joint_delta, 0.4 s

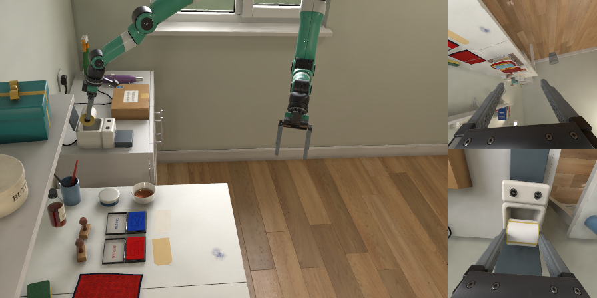R joints 59 52 9 -4 -48 16, 248 -639 153, 7 -22 -97, 96 29 0, 64. L joints 0 12 94 0 -49 0, 534 200 305, 84 0 -54, 0 100 0, 80. Torso joints 577. Base. Camera 1762 169 1169, -80 -12 -58, -19 98 6

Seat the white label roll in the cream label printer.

R500493513500494499494 L500500499500502500500 T493 B500500500
